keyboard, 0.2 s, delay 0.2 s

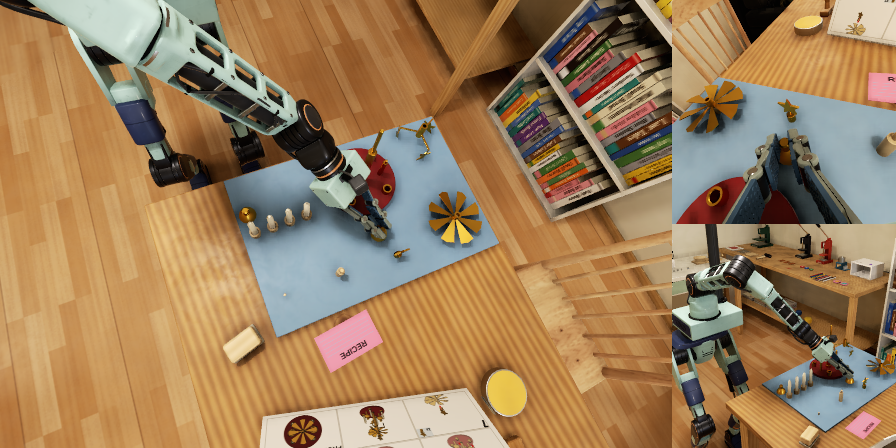R 161 638 181, 64 65 -41, -54 0 -84, 14. Base. Camera 701, 10 96 28, 99 -10 0

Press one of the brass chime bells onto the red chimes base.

> a2 r45 w1 e3 x14
